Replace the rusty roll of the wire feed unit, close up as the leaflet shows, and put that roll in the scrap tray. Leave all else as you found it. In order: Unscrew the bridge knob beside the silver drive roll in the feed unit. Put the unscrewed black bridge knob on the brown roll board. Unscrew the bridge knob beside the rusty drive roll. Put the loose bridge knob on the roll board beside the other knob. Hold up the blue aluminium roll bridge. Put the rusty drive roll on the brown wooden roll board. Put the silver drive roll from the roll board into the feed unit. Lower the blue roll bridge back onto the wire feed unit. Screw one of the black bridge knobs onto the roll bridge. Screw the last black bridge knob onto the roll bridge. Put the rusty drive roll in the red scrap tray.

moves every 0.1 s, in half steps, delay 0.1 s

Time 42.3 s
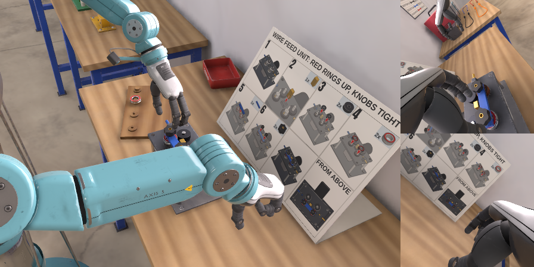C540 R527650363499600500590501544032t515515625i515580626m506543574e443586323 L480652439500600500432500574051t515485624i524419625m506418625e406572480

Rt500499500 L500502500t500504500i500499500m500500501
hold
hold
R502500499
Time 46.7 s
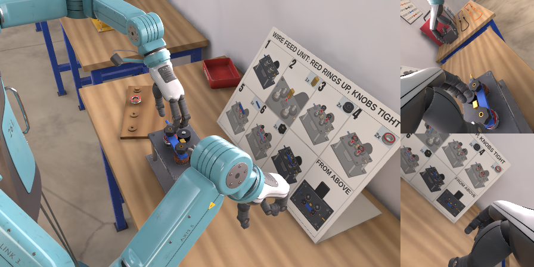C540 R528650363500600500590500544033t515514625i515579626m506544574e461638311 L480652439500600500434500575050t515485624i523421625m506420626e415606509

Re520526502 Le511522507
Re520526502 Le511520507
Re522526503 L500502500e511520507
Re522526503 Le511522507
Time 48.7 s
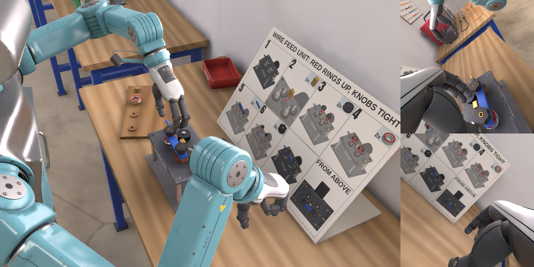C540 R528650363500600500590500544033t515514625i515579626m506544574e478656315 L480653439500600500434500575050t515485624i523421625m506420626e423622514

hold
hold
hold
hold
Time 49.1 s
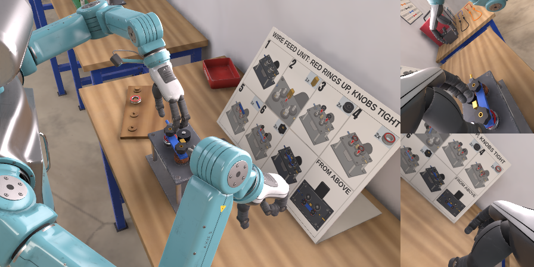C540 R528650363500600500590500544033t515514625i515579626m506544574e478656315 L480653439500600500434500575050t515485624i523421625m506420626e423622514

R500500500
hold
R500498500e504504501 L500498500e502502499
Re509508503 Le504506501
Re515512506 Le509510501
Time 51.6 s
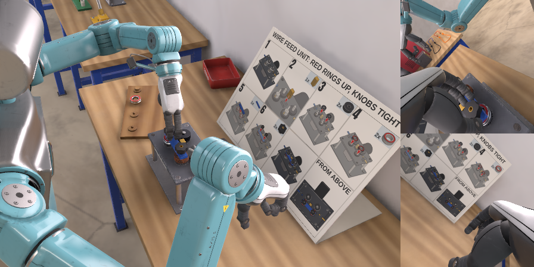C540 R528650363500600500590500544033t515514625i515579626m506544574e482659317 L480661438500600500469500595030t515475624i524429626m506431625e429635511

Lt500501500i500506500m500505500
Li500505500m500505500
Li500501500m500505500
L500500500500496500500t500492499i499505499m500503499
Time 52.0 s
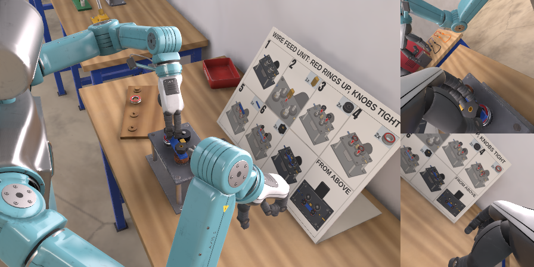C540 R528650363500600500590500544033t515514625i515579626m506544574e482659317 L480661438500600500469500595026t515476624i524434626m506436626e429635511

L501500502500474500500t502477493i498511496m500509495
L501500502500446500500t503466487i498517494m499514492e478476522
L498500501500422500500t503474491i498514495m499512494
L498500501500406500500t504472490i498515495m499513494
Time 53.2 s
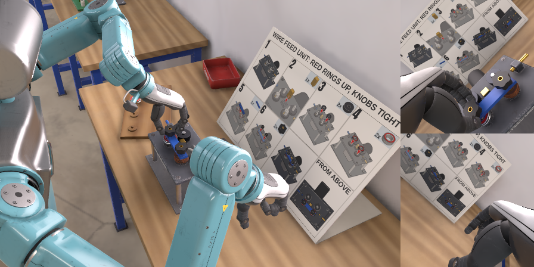C540 R528650363500600500590500544033t515514625i515579626m506544574e482659317 L480661439500600500413499451022t513473624i524436625m507437625e435611495

hold
hold
L504500499500516500500t506471489i498515495m499513494
L506502500500530500500t502488497i499506498m499505498
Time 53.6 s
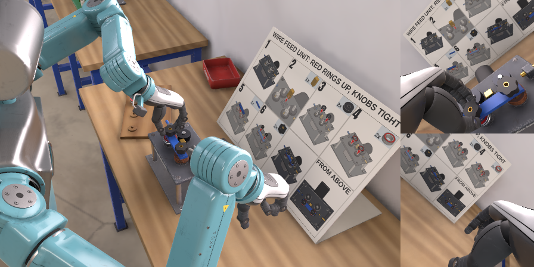C540 R528650363500600500590500544033t515514625i515579626m506544574e482659317 L480661439500600500414500449022t513473624i524436625m507437625e434610495

L515502501500538500500t499500500i500499500m500499500
L524502503500536500500t499500500
L532502500500522500500t500499499i500496500m501497500
L537504496t501496499i500496500m500496500
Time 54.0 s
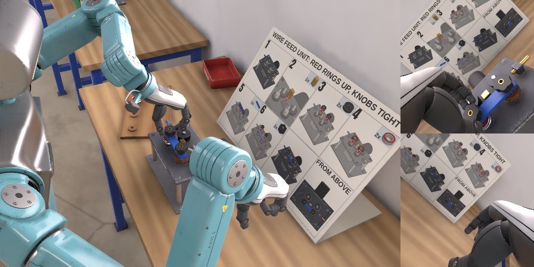C540 R528650363500600500590500544033t515514625i515579626m506544574e482659317 L483661439500600500405500469033t512484625i524435625m507436624e433612500

L536504494500502500500t502493499i500494500m500494500
L535504499t505491500i500490501m500490501
L531504511t503486499i500492501
L525504519t500483498
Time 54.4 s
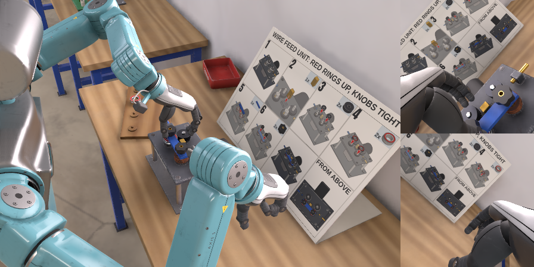C540 R528650363500600500590500544033t515514625i515579626m506544574e482659317 L490661437500600500405500470050t520491625i524425626m507426625e435614497

L515502527t496484498i500499500m500498500
L505500528t493490499
L493502523t494496500
L487502517t495501501
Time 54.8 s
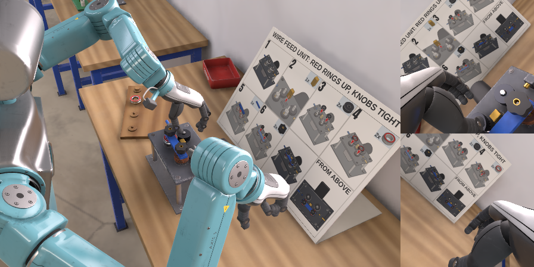C540 R528650363500600500590500544033t515514625i515579626m506544574e482659317 L492661442501600500405501470035t516474623i524424626m507424625e433614500

L480502511t497504501
L476502504t498507501
L475502495t499510501e493490504
L478502484t501513502
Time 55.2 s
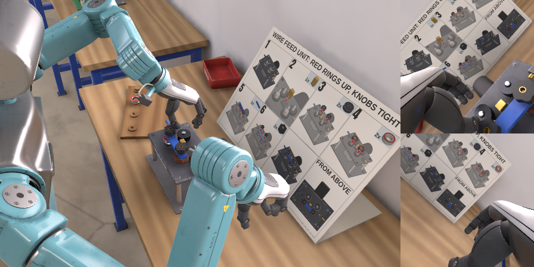C540 R528650363500600500590500544033t515514625i515579626m506544574e482659317 L487661444500600500405501470032t511472622i524424626m507424625e431614503

L484500476t504515502
L492500469t507515502
L502500468t511512502
L513500470t515505501
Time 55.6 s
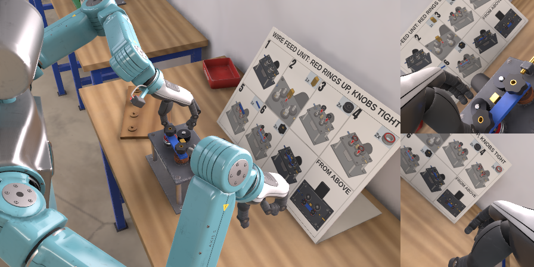C540 R528650363500600500590500544033t515514625i515579626m506544574e482659317 L485661440500600500404500471053t506492624i524424626m507424625e432613501

L523500482t516496501
L527500493t512490500
L525500505t506487500
L521500514t500486500
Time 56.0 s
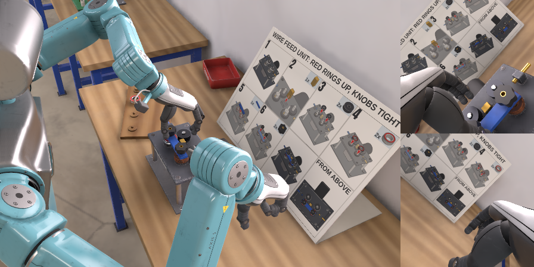C540 R528650363500600500590500544033t515514625i515579626m506544574e482659317 L489661438500600500404500471051t524491624i524424626m507424625e434613497

L515500520t498488500
L508500523t495492500
L497502524t493495500
L486502521t491499500
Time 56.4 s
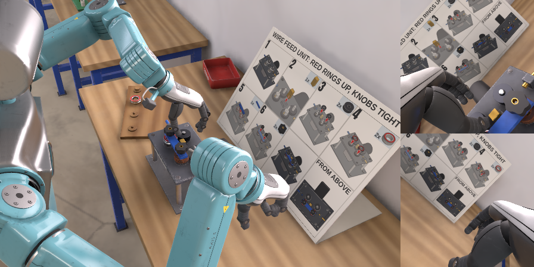C540 R528650363500600500590500544033t515514625i515579626m506544574e482659317 L492661441500600500405500470038t524478624i524424626m507424625e433614500

L479502513t490503500
L474502504501502502500t490508500
L473502494t493512501
L476502485t496515501
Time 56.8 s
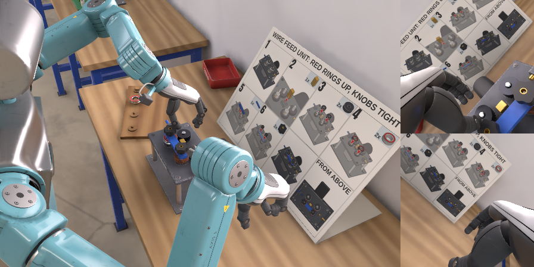C540 R528650363500600500590500544033t515514625i515579626m506544574e482659317 L488661444500600500405500470032t512471623i524424626m507424625e431614503

L484502476t501516501
L492502471t505514501
L503500470t510511502e511492477
L512500473t513504502e511490475
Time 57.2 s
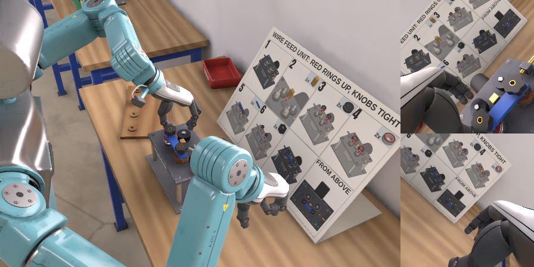C540 R528650363500600500590500544033t515514625i515579626m506544574e482659317 L485661440500600500404500471053t505492623i524424626m507424625e432613501

L521500480t514497502e511498482
L527500491t513490501e510504486
L527500504t508486500e504504494
L523498513t503483500
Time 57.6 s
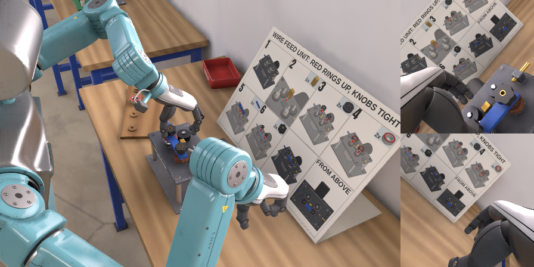C540 R528650363500600500590500544033t515514625i515579626m506544574e482659317 L490661438499600500404499471055t522494625i524424626m507424625e434613497

L513500521t498484499
L507502527t496488499
L499502528t494493499
L486502521t491498500
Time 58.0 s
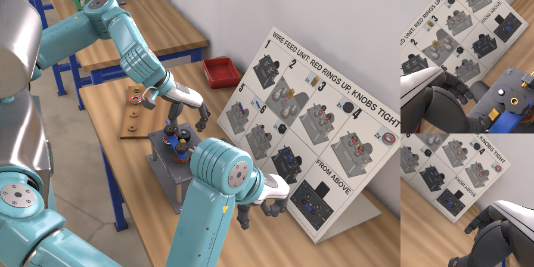C540 R528650363500600500590500544033t515514625i515579626m506544574e482659316 L491661442500600500405500470036t524475623i524424626m507424625e433614500

L479502513t490502501
L476502504t490507501
L475502494t492511501
L476504485t495514502
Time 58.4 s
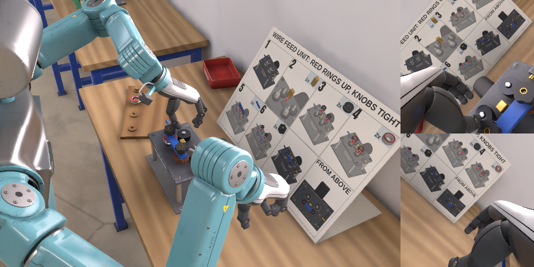C540 R528650363500600500590500544033t515514625i515579626m506544574e482659317 L488660444500600500405500470031t514470622i524424626m507424625e431613503

L482504477t499517502
L491502472t503517502
L502502468t509514502
L511500471t514507502
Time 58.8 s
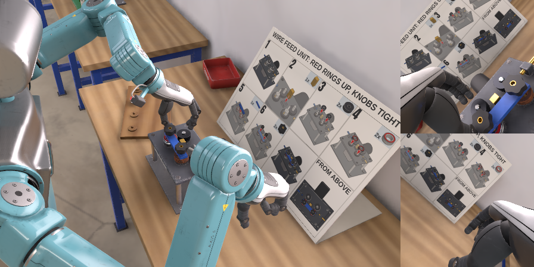C540 R528650363500600500590500544033t515514625i515579626m506544574e482659317 L485661441500600500404500471048t502487623i524424626m507424625e432613501

L521500480t516499501
L527500493t514491501
L527500504t509486500
L523500513t503484500
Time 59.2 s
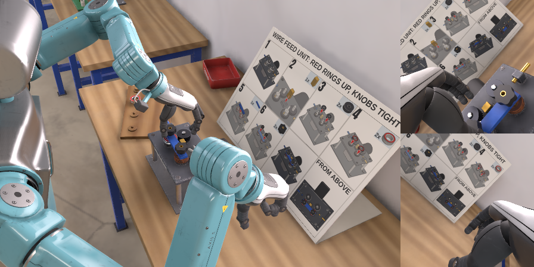C540 R528650363500600500590500544033t515514625i515579626m506544574e482659316 L489661438499600500404499471057t521496624i524424626m507424625e434614497

L516500522t498485500e493496511
L506500525t496488499
L496500527t494492499
L486500521t492497500
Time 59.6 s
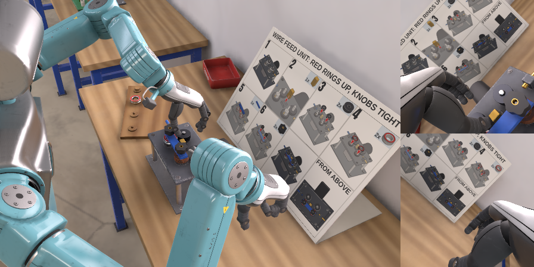C540 R528650363500600500590500544033t515514625i515579626m506544574e482659317 L492661441500600500405500470038t525478624i524424626m507424625e433613500

L479502513t490502501
L474504504t489507501
L473504496t490511501
L474504485t493515502
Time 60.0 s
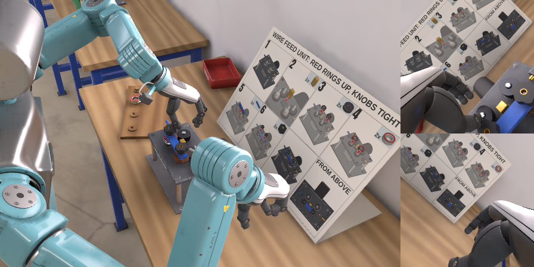C540 R528650363500600500590500544033t515514625i515579626m506544574e482659317 L488660444500600500405500470030t514469622i524424626m507424625e431613503

L479502475t498517502
L484502470t503516502
L490502476t508512501
L498500486t512506501
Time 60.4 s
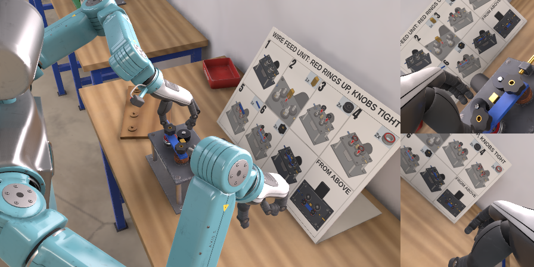C540 R528650363500600500590500544033t515514625i515579626m506544574e482659317 L484661441500600500404500471048t505487624i524424626m507424625e432613501

Lt511501500
Lt508497500
Lt505495500
Lt504493500
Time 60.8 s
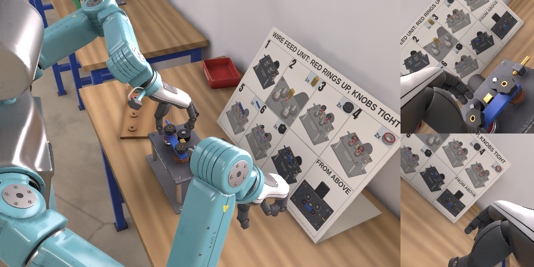C540 R528650363500600500590500544033t515514625i515579626m506544574e482659317 L484661440500600500404500471052t516492624i524424626m507424625e432613501

Lt502491500
Lt501490500
L495500497500508500500t501489500
L485498494499524498500t500494500i500501500
L482498496499534498500t498496500i500502500m500501500
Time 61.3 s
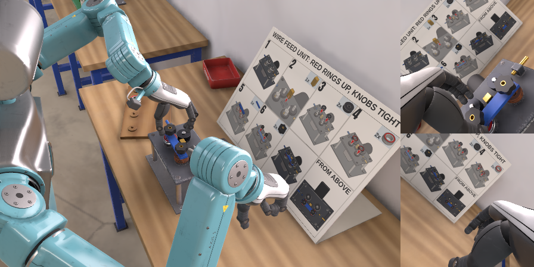C540 R528650363500600500590500544033t515514625i515579626m506544574e482659317 L483661439500600500403500475047t518487625i524424626m507424625e431613502

L484498497500538500500t498491499i500506499m499505499
L491498497499554503500t499480496i499512497m499512497e476514537
L497500499499580503500t501474494i499513497m499514496
L501500502500596500500t499500500i500499501m500499501
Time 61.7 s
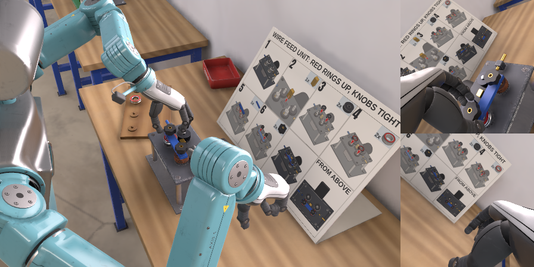C540 R528650363500600500590500544033t515514625i515579626m506544574e482659317 L480660438499600500402499520024t517473623i523434624m506434623e427617510

L503500503499600498500t498508502i501492502m501492503
L503500501498600501500t497509502i501491502m501491503
L503500501498602501500t498507501i501495501m500496501
L502500499500602500500t500501500i500499500
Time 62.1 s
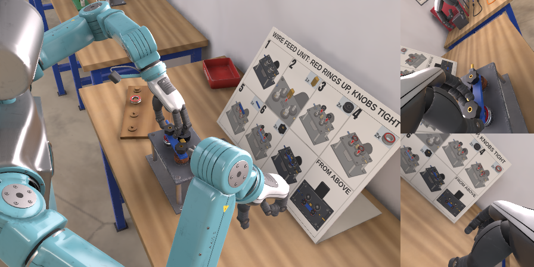C540 R528650363500600500590500544033t515514625i515579626m506544574e482659317 L480660438500600500441500581041t515481625i524426626m507425626e426628515

L500500500500602500500t500495499i500503499m500502499
L500500500500602500500t500492499i500507499m500506499e546522447
L500502500499602498500t500494500
L499500498499602498500t500496500i500504500m500505500
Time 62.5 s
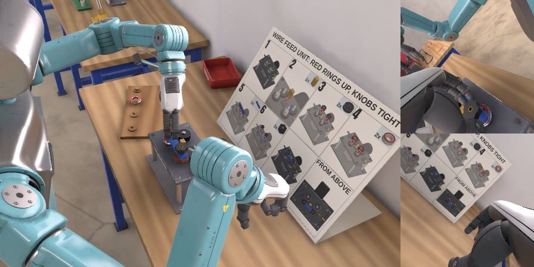C540 R528650363500600500590500544033t515514625i515579626m506544574e482659317 L480660438500600500502500600031t515476624i524430625m506429625e434634505

L499502498502602499500t500497500i500504500m500504500e549488412
L502500499502576499500t500501500i500504500m500504500
L500500500502536499500i500499500m500505500
Li500499500m500504500e502490493
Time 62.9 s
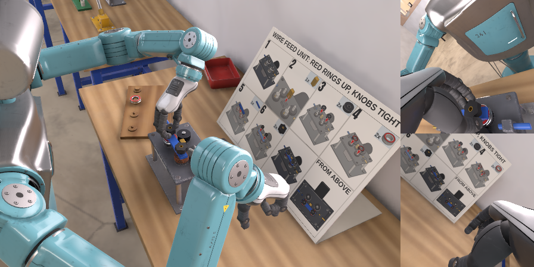C540 R528650363500600500590500544033t515514625i515579626m506544574e482659317 L480660438500600499560501580027t515476625i524433625m506435625e441632492

L501500502t500499500i499501500m500499500
L501498502502490499500t501488498i499506499m500504498
L501496502502478499500t502479494i498511497m500509496e489492523
L501496502500452500500t502478493i499512497m499511496
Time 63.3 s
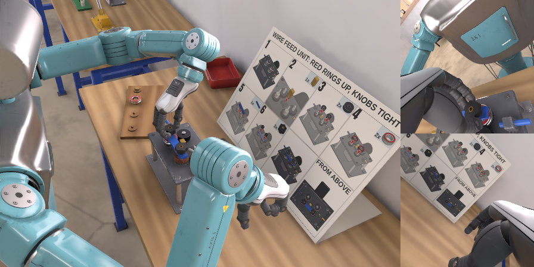C540 R528650363500600500590500544033t515514625i515579626m506544574e482659317 L480660438500600500557500582024t515474624i524434625m506435625e440631494

L500496500500424500500t502482494i499511497m499510496
L500496500500406500500t502480494i498512497m499510496
L500496500500396500500t503477492i498512496m500511495
L500496500498392501500t503476492i498513496m500512495
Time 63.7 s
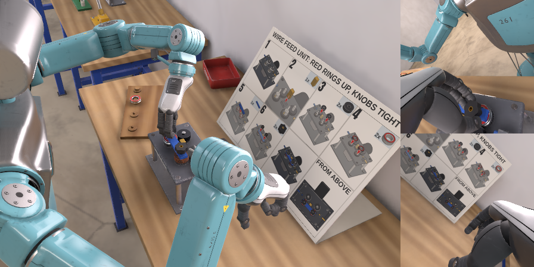C540 R528650363500600500590500544033t515514625i515579626m506544574e482659317 L480660438500600501504499600022t515473624i524434625m506436625e432630508

L500500500497394499500i498513496e449460550
L500500500499398498500
L499498498499400498500
L499498498497400499500
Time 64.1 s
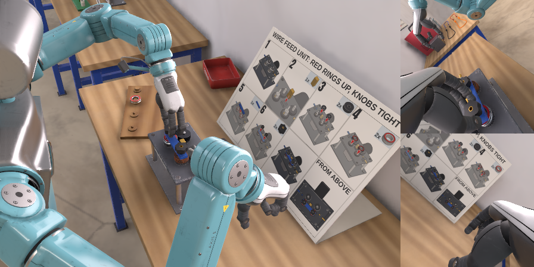C540 R528650363500600500590500544033t515514625i515579626m506544574e482659317 L480660438500600501427499568022t515473624i524435625m506436625e423620515

L499500498498400501500
L499500498498398501500e517440455
L501498497500394500500
L501498497500392500500
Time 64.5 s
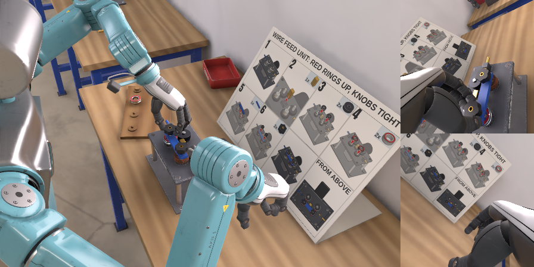C540 R528650363500600500590500544033t515514625i515579626m506544574e482659317 L480660439499600499400499500022t515473624i524435625m506437625e426608506

L501498497502392499500e538456410
L501500497502390499500e533456401
L501500497502390499500
L501498497502404499500e521476411
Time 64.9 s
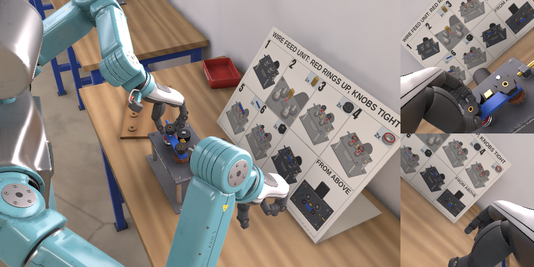C540 R528650363500600500590500544033t515514625i515579626m506544574e482659317 L480660439500600499423499436022t515473624i524435625m506437625e433601487

L501498497502444499500
hold
hold
hold
